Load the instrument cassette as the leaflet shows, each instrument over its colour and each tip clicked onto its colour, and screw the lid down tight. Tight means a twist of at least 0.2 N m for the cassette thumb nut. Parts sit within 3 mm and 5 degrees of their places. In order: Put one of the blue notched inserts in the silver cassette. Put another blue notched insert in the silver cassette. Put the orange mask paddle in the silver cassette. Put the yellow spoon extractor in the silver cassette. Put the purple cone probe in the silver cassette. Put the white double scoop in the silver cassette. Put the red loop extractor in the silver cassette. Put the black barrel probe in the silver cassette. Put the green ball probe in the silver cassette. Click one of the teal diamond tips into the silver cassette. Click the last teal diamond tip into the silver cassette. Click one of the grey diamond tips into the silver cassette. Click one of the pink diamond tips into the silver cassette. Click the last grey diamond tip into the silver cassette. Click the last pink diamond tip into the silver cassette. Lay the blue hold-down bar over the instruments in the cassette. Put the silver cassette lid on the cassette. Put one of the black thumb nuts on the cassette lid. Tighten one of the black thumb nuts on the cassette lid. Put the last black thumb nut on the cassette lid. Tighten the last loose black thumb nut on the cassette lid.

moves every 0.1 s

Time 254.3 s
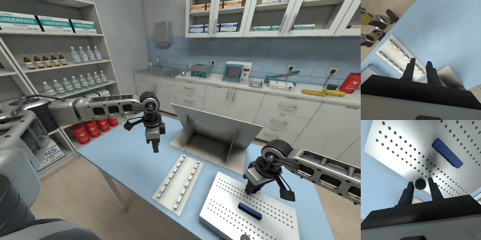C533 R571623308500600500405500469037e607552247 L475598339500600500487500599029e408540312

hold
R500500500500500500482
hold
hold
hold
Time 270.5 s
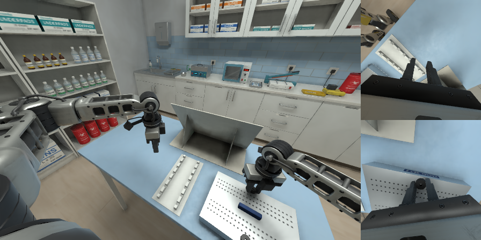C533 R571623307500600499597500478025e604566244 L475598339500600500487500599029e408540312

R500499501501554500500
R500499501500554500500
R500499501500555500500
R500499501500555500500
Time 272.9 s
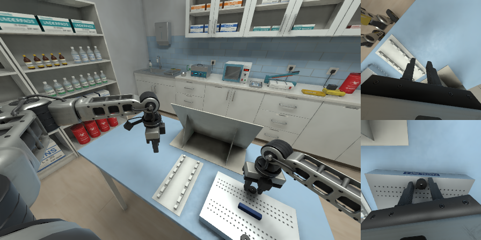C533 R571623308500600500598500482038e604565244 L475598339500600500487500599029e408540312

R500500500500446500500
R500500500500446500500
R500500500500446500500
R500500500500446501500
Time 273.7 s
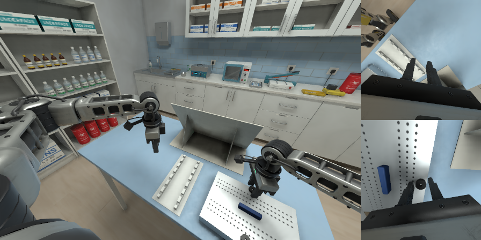C533 R571623308500600500512500599038e607558246 L475598339500600500487500599029e408540312

R500500500500446500500
R500500500500446500500
R500500500500446500500
R500500500500446500500
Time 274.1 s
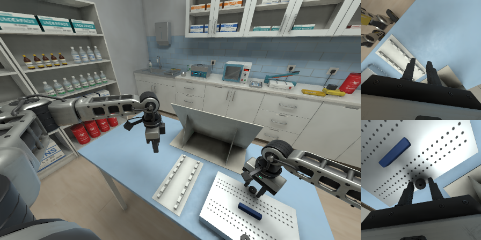C533 R571623308500600500436500577038e607555246 L475598339500600500487500599029e408540312

R500500500499446500500
R500499500500446500500
R500500500500446500500
R500500500500446500500
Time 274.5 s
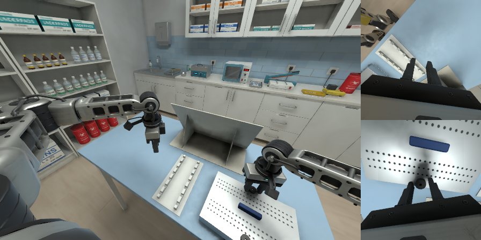C533 R571623308500600500400500507038e607553247 L475598339500600500487500599029e408540312

R500500500500458500500
R500500500500480500500
R500500500500495500500
hold
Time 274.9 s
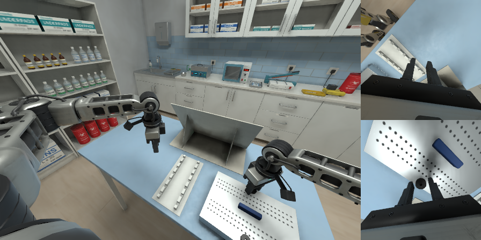C533 R571623308500600500405500469038e608552247 L475598339500600500487500599029e408540312

hold
R500500500500500500482
hold
hold
hold
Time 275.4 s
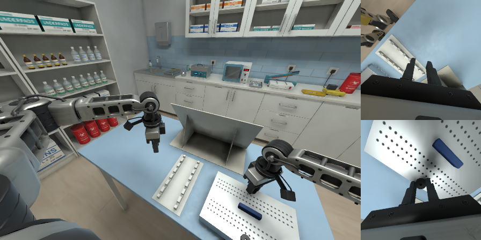C533 R571623308500600500405500469025e608552247 L475598339500600500487500599029e408540312

R500500500500513500500
R500500500500534500492
R500500500500549500500
R500500500500554500500
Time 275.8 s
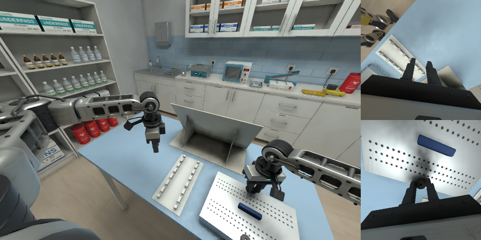C533 R571623308500600500401500512025e607553247 L475598339500600500487500599029e408540312

R499500500500554500500
R499500500500554500500
R499500500500554500500
R499500500500554500500
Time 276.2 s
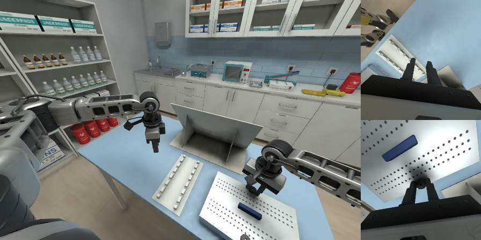C533 R571623308500600500440500580025e607555246 L475598339500600500487500599029e408540312

R499500500500555500500
R499500500500555500500
R500500501500554500504
R500500501500554500500
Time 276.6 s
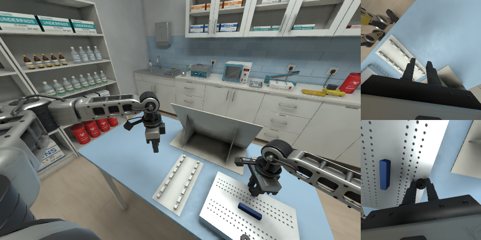C533 R571623308500600500518500598025e606558246 L475598339500600500487500599029e408540312

R500500500500554500500
R500500500500554500500
R500500500500555500500
R500500500500555500500
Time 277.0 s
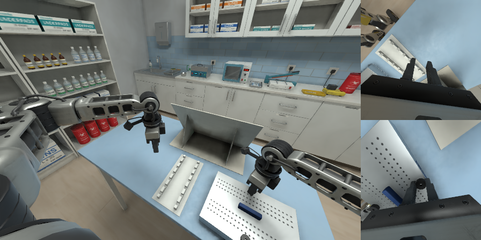C533 R571623308500600500584500554025e606561245 L475598339500600500487500599029e408540312

R500500500500554500500
R500500500500554500500
R500500500500555500500
R499500500500555500500e495512497
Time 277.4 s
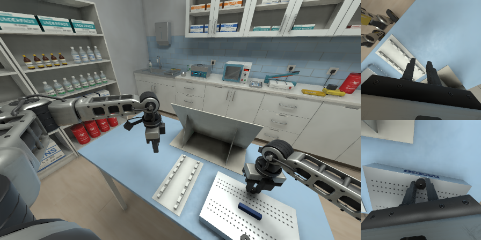C533 R571623308500600500597500476025e605565244 L475598339500600500487500599029e408540312

R499500500500542500500
R499500500500520500500
hold
hold
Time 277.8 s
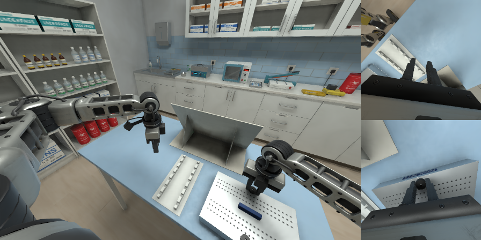C533 R571623308500600500581500441025e604567243 L475598339500600500487500599029e408540312

R499500500500517500500
R499500500500533500500
R499500500500539500500
R499500500500540500500
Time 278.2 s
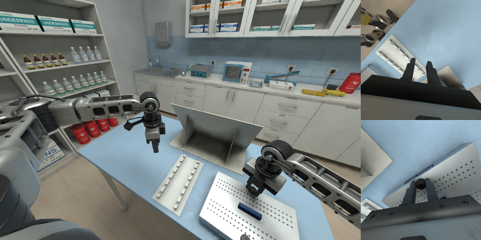C533 R571623308500600500553500415025e603569243 L475598339500600500487500599029e408540312

R499500500500541500500
R499500501500541500500
R500500501500541500500
R500500501500541500490
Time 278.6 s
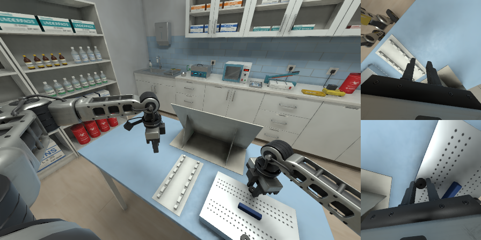C533 R571623308500600500496500400027e601572242 L475598339500600500487500599029e408540312

R500500500500541500490
R500500500500538500500
R500500500500523500500
R500500500500509500500
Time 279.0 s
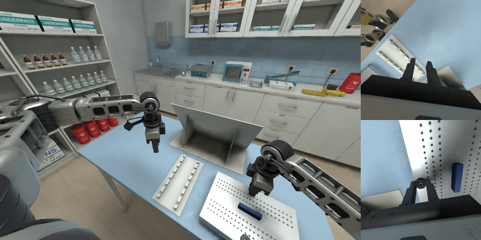C533 R571623308500600500449500414025e599575242 L475598339500600500487500599029e408540312

hold
R500500500500501500504
R501500500500503500500
R501500500500511500500
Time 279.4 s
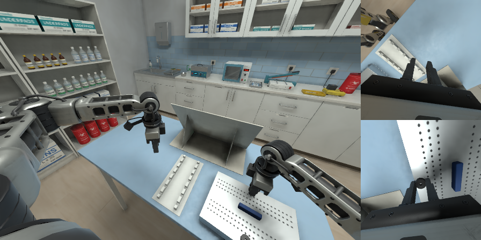C533 R571623308500600500447500415025e599575242 L475598339500600500487500599029e408540312

R500500500500519500500
R500500500500523500500
R500500500500523500500
R500500500500515500490
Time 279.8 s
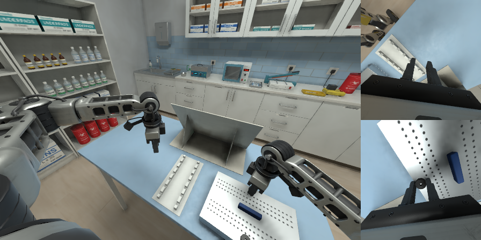C533 R571623308500600500424500435027e598577241 L475598339500600500487500599029e408540312

hold
hold
hold
hold
R500500500500500500514
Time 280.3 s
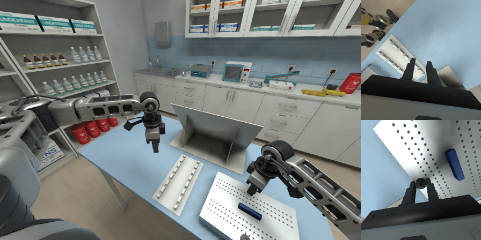C533 R571623308500600500421500438026e598577241 L475598339500600500487500599029e408540312

R500500500500500500511
hold
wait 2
R500499500
R500494500
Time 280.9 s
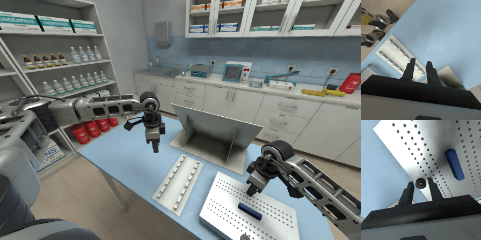C533 R571623308500600500421500438037e598577241 L475598339500600500487500599029e408540312

R500487500500499500500
R500477500500495500500
R500466500500489500500
R500462500500484500500
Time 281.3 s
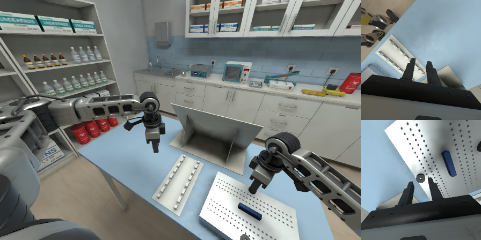C533 R571613308500600500427500432037e599574243 L475598339500600500487500599029e408540312

R500464500500480500500
R500471500500481500500e509478508
R500478500500485500500e510477506
R500486500499491500500e508481504
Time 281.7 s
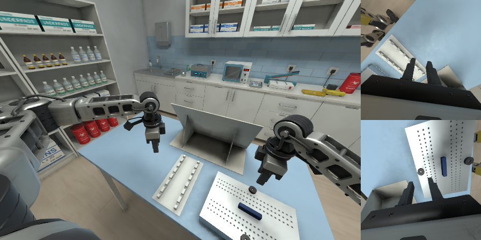C533 R571600308500600500447500415037e603565246 L475598339500600500487500599029e408540312

R500493500499495500500e505487502
R500497500500498500500e503493500
hold
hold
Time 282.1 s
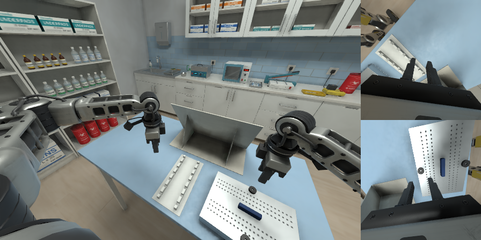C533 R571598308500600500451500413037e605561246 L475598339500600500487500599029e408540312

hold
hold
hold
hold
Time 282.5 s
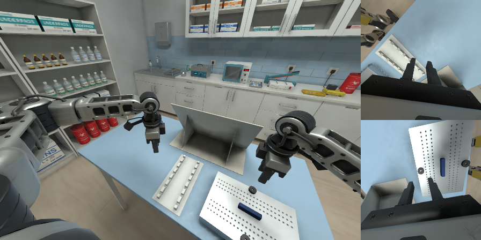C533 R571598308500600500451500413037e605561246 L475598339500600500487500599029e408540312

hold
hold
hold
hold
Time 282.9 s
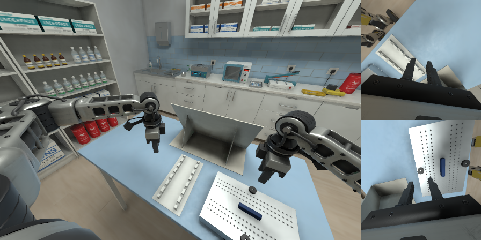C533 R571598308500600500451500413037e605561246 L475598339500600500487500599029e408540312

done
